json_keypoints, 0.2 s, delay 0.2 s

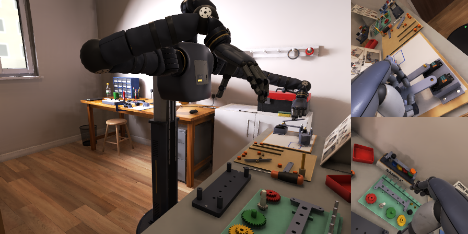R 448 -376 314, 0 0 -100, 100 0 0, 96, tips 15 -12 123, 21 106 124, 4 106 125, -13 107 122, -28 104 102. L 484 451 83, 0 -4 -100, 1 100 -4, 6, tips 18 -32 106, 18 -61 108, 6 -44 63, -10 -42 56, -22 -42 51. Base. Camera 646 -942 388, -57 79 -22, 81 59 0
{"right": {"points": [447.9, -376.5, 434.2, 389.9, -376.4, 314.2, 505.9, -376.4, 314.2], "thumb": [15.0, -12.0, 123.1], "index": [21.1, 105.7, 124.2], "middle": [4.0, 106.2, 125.3], "ring": [-12.5, 106.7, 121.6], "little": [-28.1, 104.4, 102.2]}, "left": {"points": [484.2, 456.3, 202.9, 484.4, 464.6, 82.4, 484.2, 438.4, 83.5], "thumb": [18.2, -31.6, 106.3], "index": [17.9, -61.1, 107.8], "middle": [6.2, -44.5, 62.8], "ring": [-9.9, -42.3, 56.1], "little": [-21.6, -41.7, 50.9]}, "base": [0.0, 0.0, 0.000]}

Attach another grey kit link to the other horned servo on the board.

{"right": {"points": [447.7, -376.6, 434.2, 389.6, -376.5, 314.2, 505.6, -376.5, 314.1], "thumb": [14.9, -11.9, 123.1]}, "left": {"points": [488.5, 454.9, 200.7, 484.5, 461.5, 80.5, 484.1, 441.5, 81.1], "thumb": [18.1, -33.6, 104.7], "index": [19.1, -56.8, 106.2], "middle": [6.2, -44.5, 62.7], "ring": [-10.4, -41.8, 56.6], "little": [-21.0, -40.9, 51.6]}}
